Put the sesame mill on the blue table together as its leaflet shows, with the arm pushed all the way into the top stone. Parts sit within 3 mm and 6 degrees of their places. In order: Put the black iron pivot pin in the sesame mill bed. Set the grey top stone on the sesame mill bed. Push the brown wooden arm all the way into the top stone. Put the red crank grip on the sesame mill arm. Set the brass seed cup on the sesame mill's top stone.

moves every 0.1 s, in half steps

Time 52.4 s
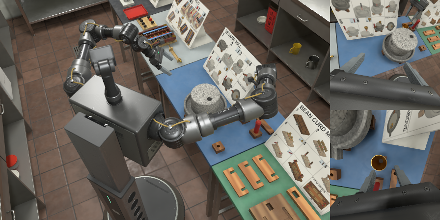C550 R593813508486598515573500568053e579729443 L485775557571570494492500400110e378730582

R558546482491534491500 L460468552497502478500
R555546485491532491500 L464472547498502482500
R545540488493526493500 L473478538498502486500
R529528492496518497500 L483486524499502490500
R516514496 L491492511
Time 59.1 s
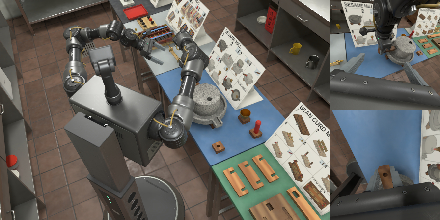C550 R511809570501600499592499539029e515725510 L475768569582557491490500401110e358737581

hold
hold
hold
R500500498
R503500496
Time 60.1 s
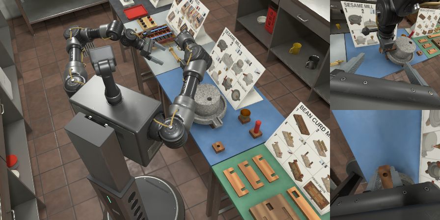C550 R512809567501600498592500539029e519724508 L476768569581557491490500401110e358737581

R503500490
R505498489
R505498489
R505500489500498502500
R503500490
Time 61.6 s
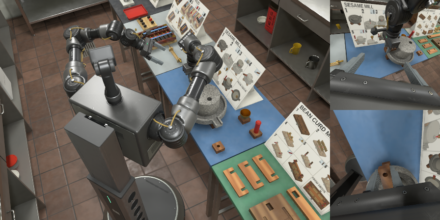C550 R515809559500600498592501540029e530721503 L475768569581557491490500401110e358737581

R503500490
R503500492
hold
R503500492
hold
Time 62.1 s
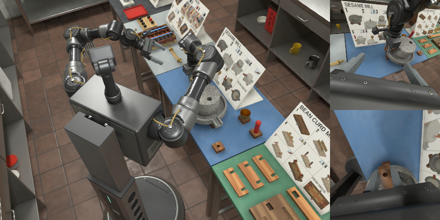C550 R515809559500600499592500540029e531721502 L475768569582557491490500401110e358737581

R502498498500500500500
hold
hold
R501500496
hold
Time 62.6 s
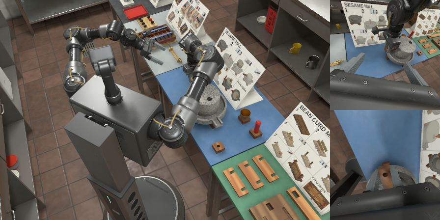C550 R515809559500600499592500540029e531721502 L475768569581557491490500401110e358737581

R500498500500500500500
R500498500
hold
hold
hold
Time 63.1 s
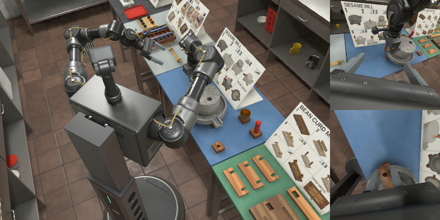C550 R515808559500600499592500540029e531721502 L476768569581557491490500401110e358737581

hold
hold
hold
R500500500500500500515
hold
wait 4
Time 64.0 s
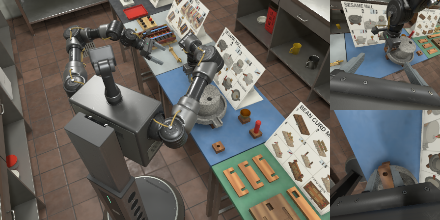C550 R515808559500600499592500540041e531721502 L475768569581557491490500401110e358737581

hold
hold
R500498500500500500516
R500480500498502498500
R501456496498504498504e489460493
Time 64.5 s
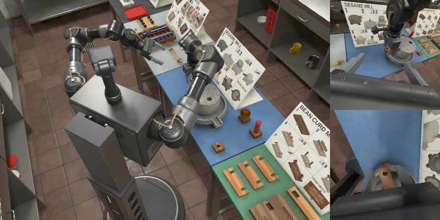C550 R515807559500600499592500539060e530720503 L476768569581557491490500401110e358737581

R517444474502514500500e524446471
R535446441504526501500e565446443
R550452417504536501500e585448422
R553456410504538501500e584456415
R553458410506536503500e583468409
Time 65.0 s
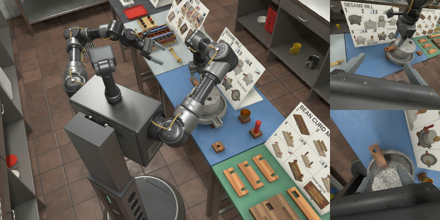C550 R525794544500600502599499516062e545707487 L476768568581557491490500401110e358737581

R553462412506536501500e580476403
R555466412508536501500e566468399
R557470412508538501500e557466394
R559474410510538499500
R559478412512536498500
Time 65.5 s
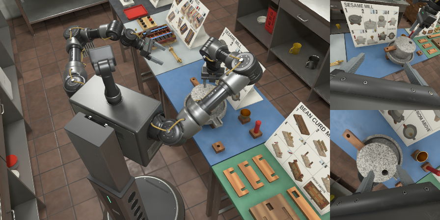C550 R539785521502599510598500482062e563699460 L475768569582557491490500401110e358737581

R560486418514534496500
R562492421515534494500
R563502423517532492500
R563508425519530491500e531528393
R564518431521528489500e525534398
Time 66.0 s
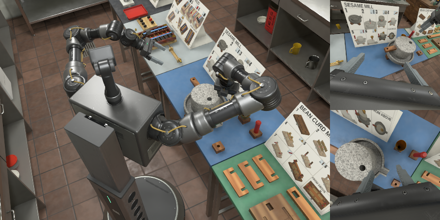C550 R554784502511597523590500456062e575705430 L475768569582557491490500401110e358737581

R563528437522526485500
R562540446524524483500
R560550452526520481500
R558562462527516478500
R555570471527514476500
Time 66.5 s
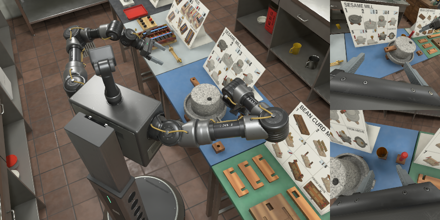C550 R572795486533585541577500437062e580722408 L475768569581557491490500401110e358737581

R551574475527510476500
R548578480527508476500
R542564480523508479500
R532546484518506482500
R525534489514504486500
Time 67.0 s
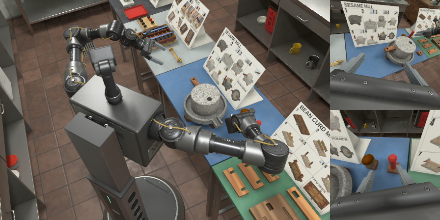C550 R584813481551567554572500431062e577742388 L476768568581557491490500401110e358737581

R521532491513502488500
R523530493513502488500
R523530493512502486500e495530495 Le500500502
R521524491511502489500e501528506
R514512496507502493500e501518508
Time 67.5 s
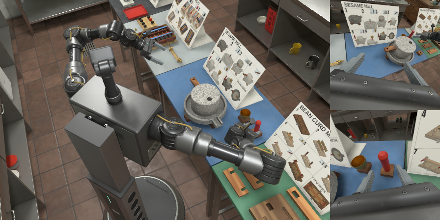C550 R589821477560556557569500428062e575750383 L476768569581557491490500401110e358736581

R506504501
hold
hold
hold
hold
